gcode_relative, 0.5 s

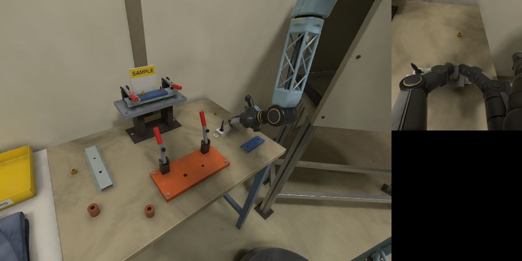R 615 -323 69, 76 -31 -57, -34 -94 5, 3, tips 0 -15 175, 30 103 173, 0 11 178, -30 103 173. Base. Camera 334 421 583, 45 -65 -62, -80 -60 5

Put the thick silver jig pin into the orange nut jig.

G91 G1 X-8.7 Y31.6 Z37.8 A0.0 B0.0 C0.0 S0.0
M100 (index) 0.0 -2.0 0.8
M100 (ring) 0.0 -2.0 0.8
